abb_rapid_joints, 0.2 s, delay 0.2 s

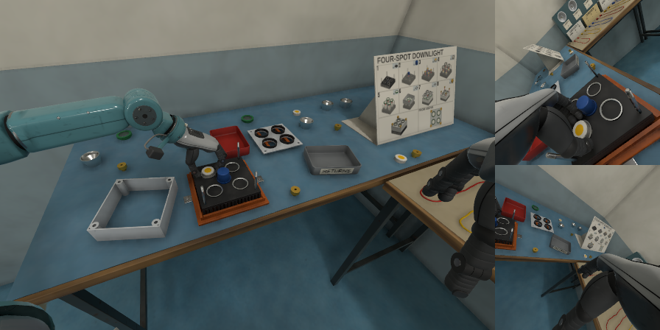R joints 119 28 -62 133 86 -115 99, 399 -93 250, 0 0 -100, 100 0 0, 96, tips 15 -12 123, 21 106 124, 4 106 125. L joints 89 79 -77 114 89 -53 -4, 512 323 60, 0 0 -100, -79 61 0, 39, tips 15 -20 124, 21 -73 125, 4 -75 125. Torso joints 180. Base. Camera 200 39 439, 67 35 -66, 46 -89 0
T_ROB_R: MoveAbsJ [119.0,28.5,-62.3,133.1,86.1,-115.2,99.0], vmax, fine, tool0;
T_ROB_R: g_MoveTo 96.0;
T_ROB_R: Set_thumb [15.0,-11.9,123.1];
T_ROB_R: Set_index [21.2,105.6,124.3];
T_ROB_R: Set_middle [4.0,106.1,125.3];
T_ROB_L: MoveAbsJ [89.0,78.9,-76.8,113.7,88.7,-52.7,-3.8], vmax, fine, tool0;
T_ROB_L: g_MoveTo 39.3;
T_ROB_L: Set_thumb [15.4,-19.8,124.1];
T_ROB_L: Set_index [21.3,-73.2,124.8];
T_ROB_L: Set_middle [3.6,-74.9,125.0];
Set_torso [179.9];
Set_base [0.0,0.0,0.0];

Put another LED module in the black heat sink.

T_ROB_R: MoveAbsJ [119.0,28.4,-62.3,133.2,86.2,-115.2,99.1], vmax, fine, tool0;
T_ROB_L: MoveAbsJ [93.7,82.3,-71.8,116.6,92.5,-60.5,-1.0], vmax, fine, tool0;
T_ROB_L: g_MoveTo 45.0;
T_ROB_L: Set_thumb [15.4,-16.9,124.1];
T_ROB_L: Set_index [21.3,-75.7,124.8];
T_ROB_L: Set_middle [4.6,-77.7,124.8];
